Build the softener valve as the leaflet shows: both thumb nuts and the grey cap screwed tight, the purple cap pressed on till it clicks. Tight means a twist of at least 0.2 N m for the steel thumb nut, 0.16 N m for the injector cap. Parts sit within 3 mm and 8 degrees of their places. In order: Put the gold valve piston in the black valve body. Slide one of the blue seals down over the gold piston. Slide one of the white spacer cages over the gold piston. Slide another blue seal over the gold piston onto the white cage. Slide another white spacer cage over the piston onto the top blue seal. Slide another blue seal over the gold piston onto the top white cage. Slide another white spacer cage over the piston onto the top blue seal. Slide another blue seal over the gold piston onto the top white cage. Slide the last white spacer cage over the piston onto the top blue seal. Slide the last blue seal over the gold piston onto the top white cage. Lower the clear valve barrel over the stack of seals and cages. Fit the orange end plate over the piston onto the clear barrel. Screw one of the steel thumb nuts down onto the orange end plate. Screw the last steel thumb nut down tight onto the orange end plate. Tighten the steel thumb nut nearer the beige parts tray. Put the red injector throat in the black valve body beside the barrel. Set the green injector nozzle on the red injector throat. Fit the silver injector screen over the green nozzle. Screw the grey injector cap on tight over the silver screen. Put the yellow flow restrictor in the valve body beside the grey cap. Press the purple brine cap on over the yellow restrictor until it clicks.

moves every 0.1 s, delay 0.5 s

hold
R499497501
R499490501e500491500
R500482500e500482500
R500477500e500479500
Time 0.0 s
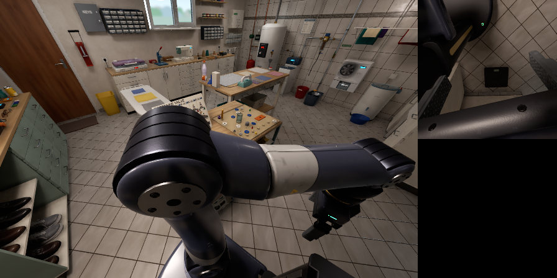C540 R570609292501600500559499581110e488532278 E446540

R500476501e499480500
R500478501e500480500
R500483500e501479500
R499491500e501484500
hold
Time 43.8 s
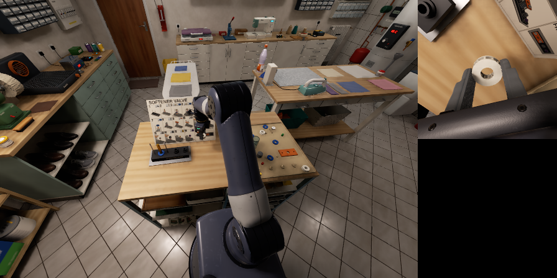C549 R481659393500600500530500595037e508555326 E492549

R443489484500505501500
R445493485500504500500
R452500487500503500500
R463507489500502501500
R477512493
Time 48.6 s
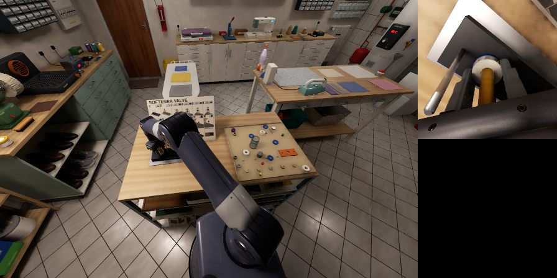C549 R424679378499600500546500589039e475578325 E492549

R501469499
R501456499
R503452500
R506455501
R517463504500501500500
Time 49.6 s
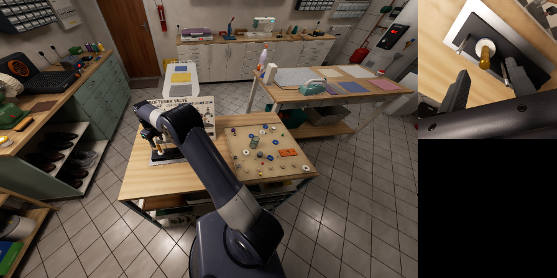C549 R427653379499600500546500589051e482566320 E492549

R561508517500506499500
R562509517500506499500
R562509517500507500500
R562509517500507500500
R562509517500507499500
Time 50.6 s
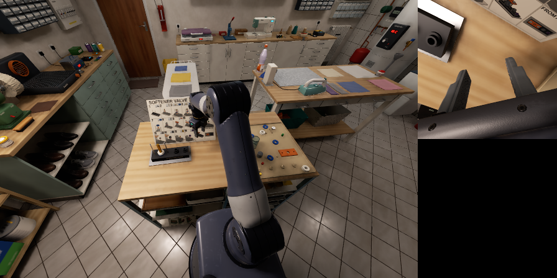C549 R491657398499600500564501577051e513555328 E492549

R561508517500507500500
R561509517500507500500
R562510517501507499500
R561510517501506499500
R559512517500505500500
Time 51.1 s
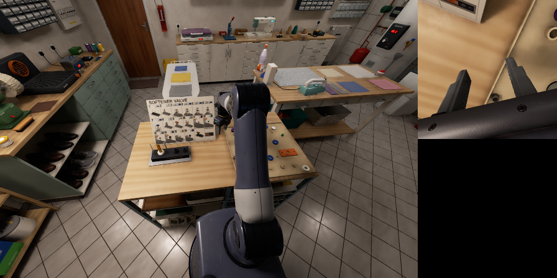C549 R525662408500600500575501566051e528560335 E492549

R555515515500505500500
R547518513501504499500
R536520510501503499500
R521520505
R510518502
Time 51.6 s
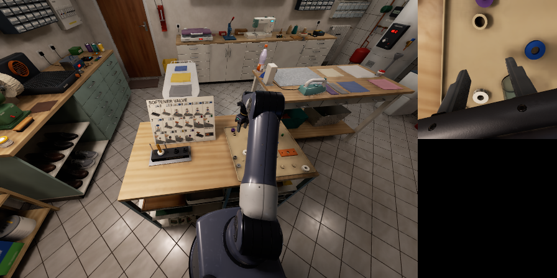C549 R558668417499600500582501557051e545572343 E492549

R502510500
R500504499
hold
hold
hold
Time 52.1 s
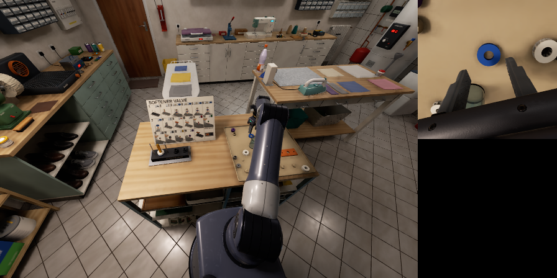C549 R575679422500600500585500553051e554586347 E492549

hold
hold
R498499499
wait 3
R500507500
R501514500
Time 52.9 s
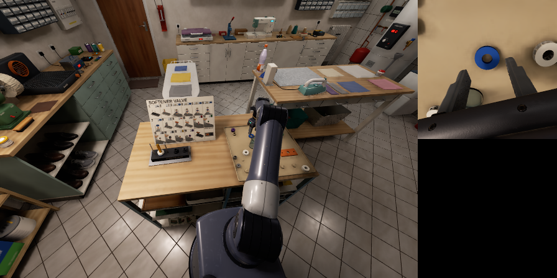C549 R575680422500600500585500553051e554586348 E492549

R501518499
R500517499
R500514499
R500509500
R500504499
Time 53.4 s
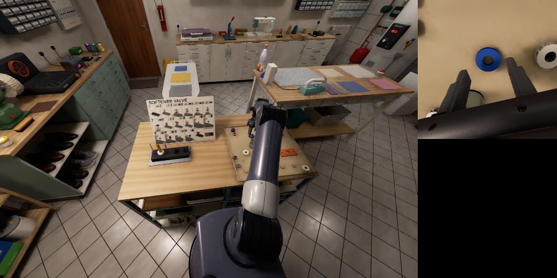C549 R575683422500600500585500553051e554588349 E492549

hold
hold
hold
R500499499500500500479
hold
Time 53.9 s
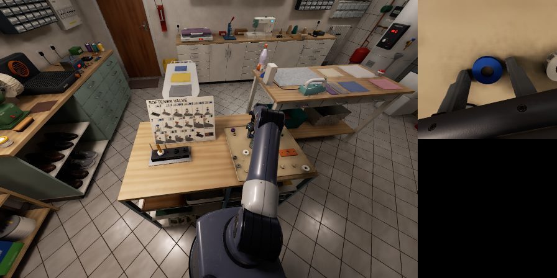C549 R575690422500600500585500553051e554592350 E492549

hold
hold
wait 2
R500498499
R500490499
R499479499
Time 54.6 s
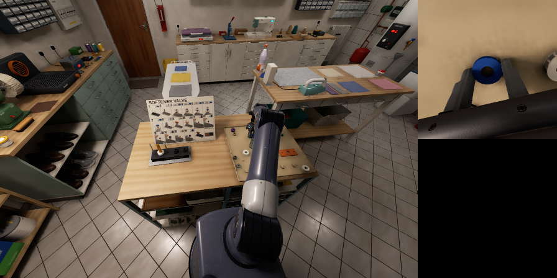C549 R575690422500600500585500553038e555592350 E492549

R492469497
R483463494500499500500
R468465490500498500500
R455471485499497500500
R446478483499495500500
R442483482500495500500
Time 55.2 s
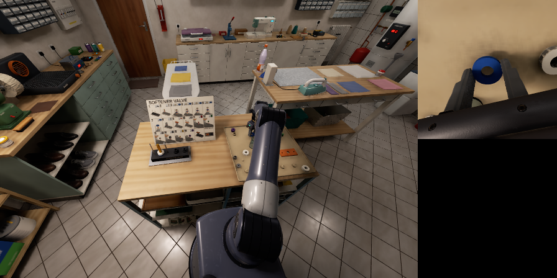C549 R573682422500600500585500553038e553587348 E492549

R441487481500495501500
R442488482500494501500
R441489482500493501500
R441489481500493500500
R441489481500493500500
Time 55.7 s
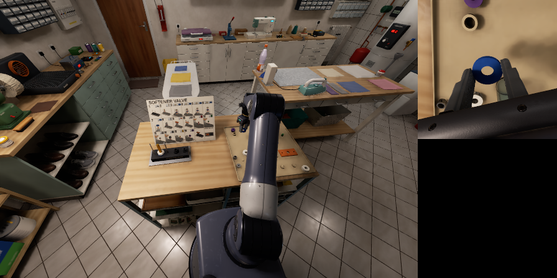C549 R548667415501600500581499559038e540568341 E492549

R441489482500493501500
R442489482500493501500
R442489481499493501500
R442489481500493500500
R441489482500492500500
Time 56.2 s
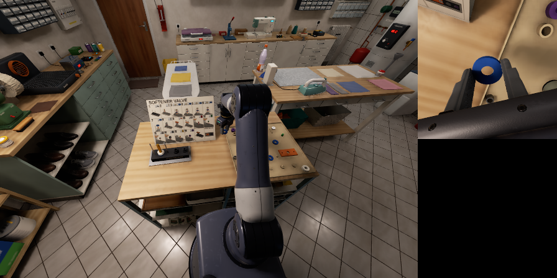C549 R516662405500600501573499569038e524558333 E492549

R442489482500492501500
R443490483500493501500
R441489481500494501500
R442490482500494501500
R442490482500494500500
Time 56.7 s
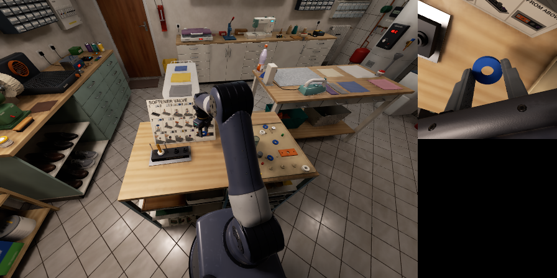C549 R483656395500600500562500578038e509555326 E492549

R443491482500495500500
R444494482500495501500
R449499484500496501500
R460507487500497501500
R472512491500498501500
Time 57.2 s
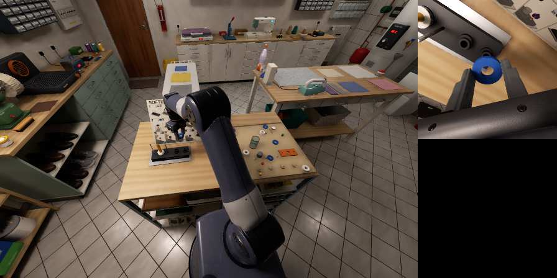C549 R450651386500600500552500585038e494558322 E492549

R485514495
R496513498
R500507499
hold
hold
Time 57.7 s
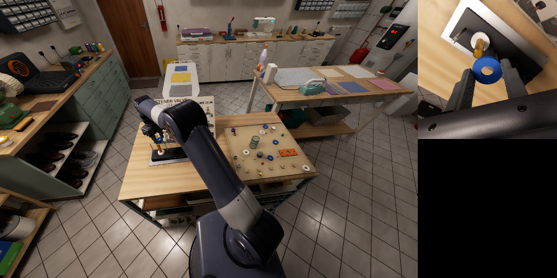C549 R425652378499600500546500589038e481566320 E492549

hold
hold
hold
R503499499
hold
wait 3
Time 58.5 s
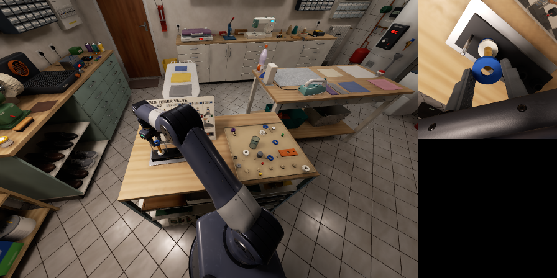C549 R423656378499600500546500589038e479568321 E492549

R501501500
R501503500
R501504500
R501504499
R501504499
R501503499
R501503499
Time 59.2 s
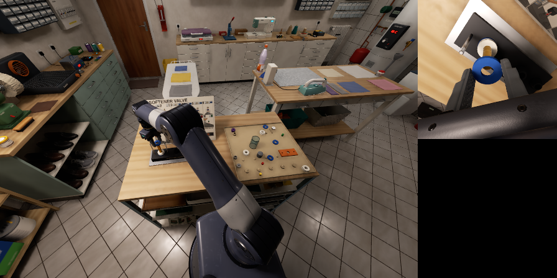C549 R424657378499600500546500589038e479568321 E492549

R501503499
R501504499
R501502499
hold
hold
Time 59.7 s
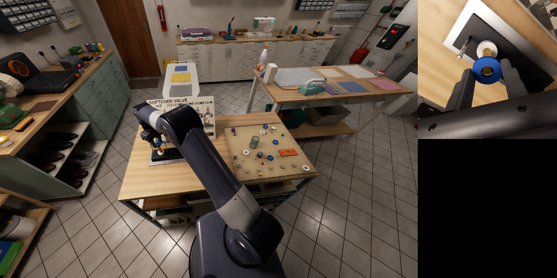C549 R424659378499600500546500589038e479569321 E492549

R501508500
R501519500
R501525499
R501526499
R501523499
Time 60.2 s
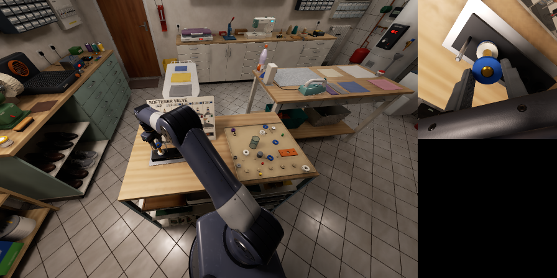C549 R424661378499600500546500589038e479570322 E492549

R501517499
R501509499
hold
hold
hold
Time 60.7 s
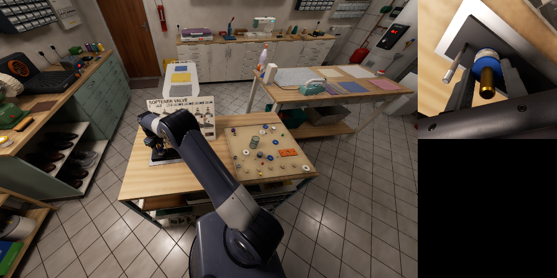C549 R423674378499600500546501589038e476576324 E492549

hold
R501500499500500500514
R501500499500500500511
R501499499
hold
R501493499
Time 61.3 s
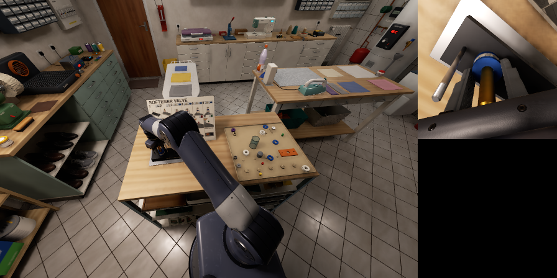C549 R423676378499600500546500589038e476577325 E492549

R501483500
R501469500
R501457499
R505453499
R511457500
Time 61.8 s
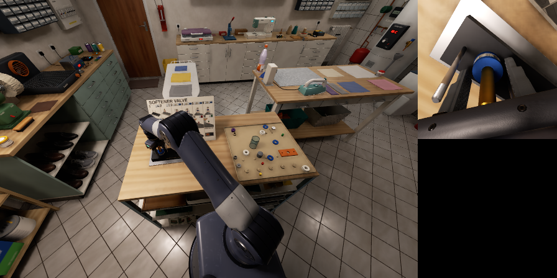C549 R423676378499600500546500589049e476577324 E492549

R525469501500502500500
R543480502500505500500
R556491502500508500500
R563501502500511500500
R565507503500513499500
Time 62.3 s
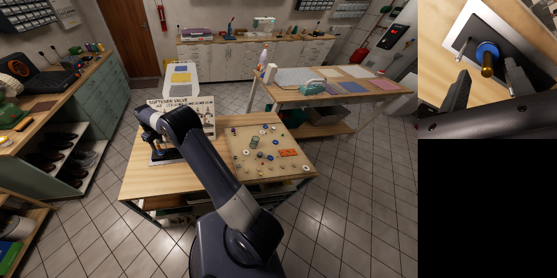C549 R425657378499600500546500589049e481566320 E492549

R565509503500515499500
R565510502500516500500
R566511502500517500500
R566511503500517499500
R564510503500517499500
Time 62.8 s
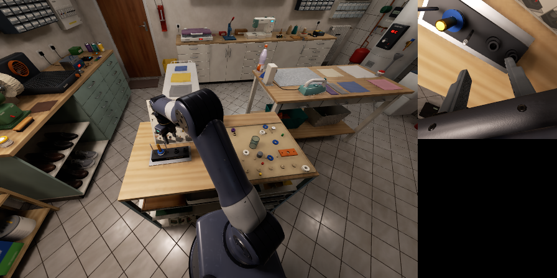C549 R451651380499600500558500581049e497553318 E492549

R564510502500518499500
R564511502500518500500
R564511503500517500500
R564510503500517499500
R564511503500516499500
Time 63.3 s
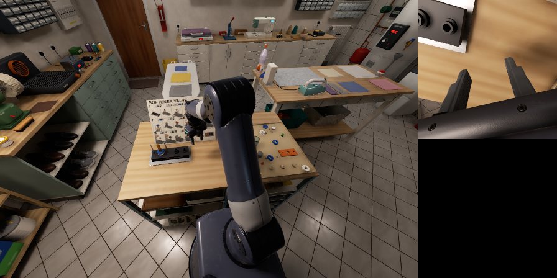C549 R487657382499600501581500559049e513547318 E492549

R564512503500515499500
R563514502499514499500
R558516503500511500500
R550519503500509500500
R537522501500507499500
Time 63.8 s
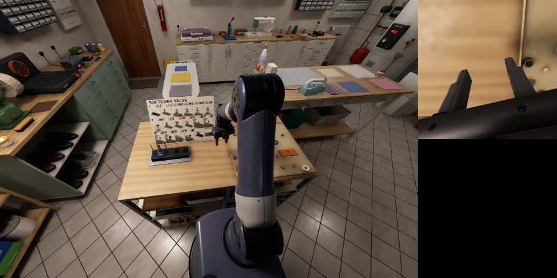C549 R523664383499600500596500529049e529548322 E492549

R523521501
R511518500
R503512499
R501505499501501500500
R500500499
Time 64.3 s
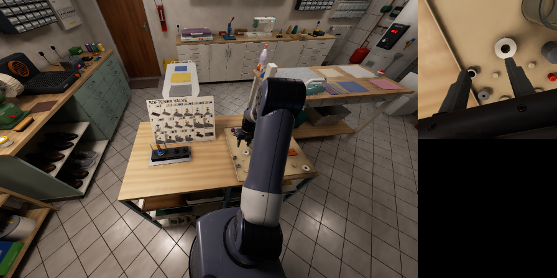C549 R554673385499600500600501507049e544554328 E492549

R500499499500500500500
hold
R499503499
R499510499
R499515499
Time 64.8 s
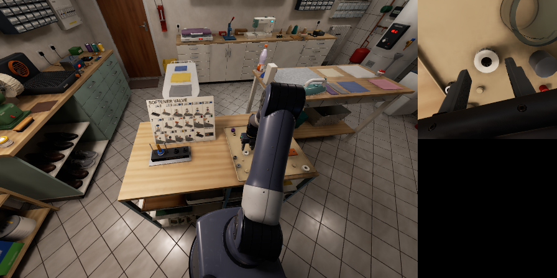C549 R558680385500600500600500504049e546558331 E492549

R500516499
R500515499
R500511499
R500507499
hold
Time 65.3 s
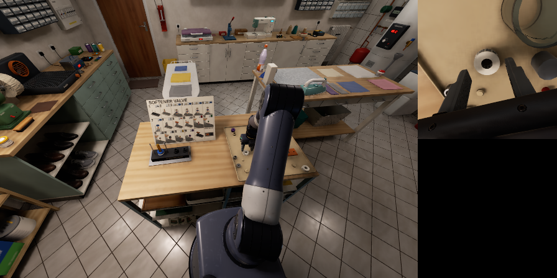C549 R558684385500600500600500504049e546560333 E492549

hold
hold
hold
R500500499
R499500499
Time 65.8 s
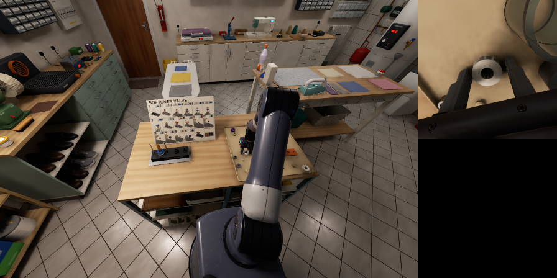C549 R558690385500600500600500504049e547563336 E492549

hold
hold
hold
R500499499500500500480
hold
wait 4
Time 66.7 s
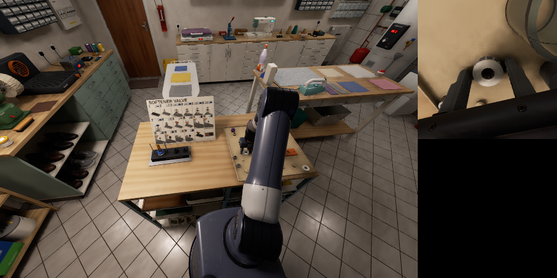C549 R558690385500600500600500504047e547563336 E492549

R500494500
R500484500500500500490
R495473499
R487464498500499500500
R473462497500497500500
R457467496500493500500
R446474496500490500500
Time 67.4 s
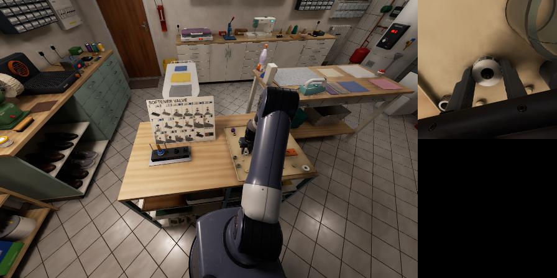C549 R558688385500600500600500504037e546561334 E492549

R440480496500488500500
R438484497500486501500
R438487496500485501500
R437487496500484501500
R438488496500484501500
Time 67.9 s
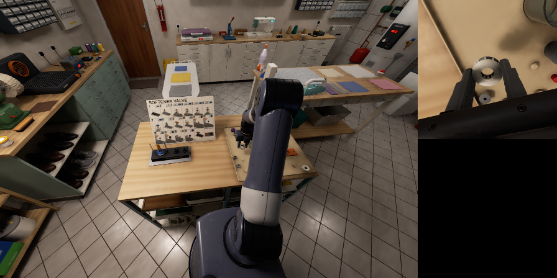C549 R543670384500600500599500512036e535550325 E492549

R438488496500483501500
R437487496500482500500
R438487496500482500500
R437488496500483501500
R439488497500484501500
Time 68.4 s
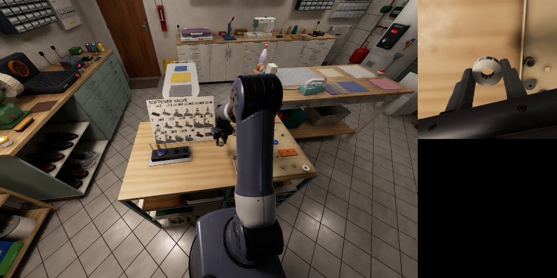C549 R508662382500600500592500539036e519547320 E492549

R439487497500484501500
R439488496500484501500
R439489496500485501500
R439491496500487501500
R442494496500489501500
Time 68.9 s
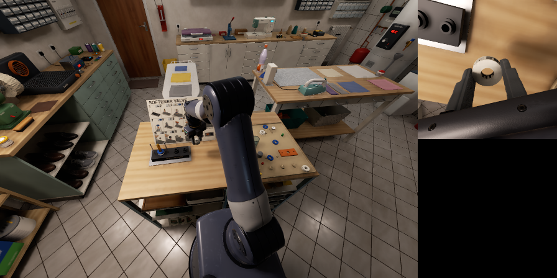C549 R473655381500600500574500567036e503550318 E492549

R449500497500491501500
R461509497500494500500
R475514498500497501500
R490514499500499501500
R498510500
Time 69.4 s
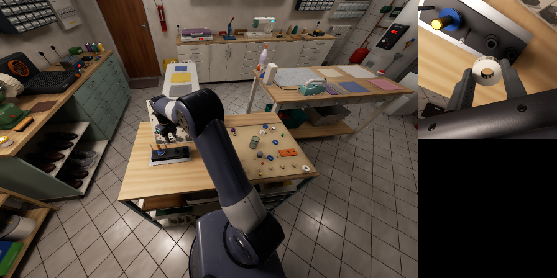C549 R439650379500600500553500585036e487559319 E492549

hold
R501500499
hold
hold
hold
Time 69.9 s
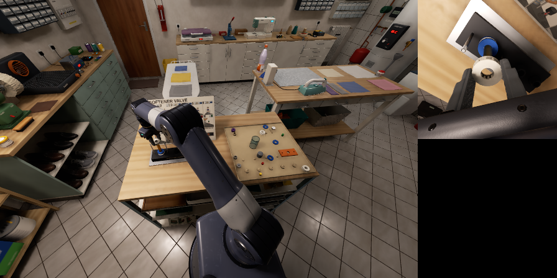C549 R423655378499600500546501589036e479568321 E492549

R502499499
hold
R502499499
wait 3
R502501500
R502503500
R502504499
R501503499
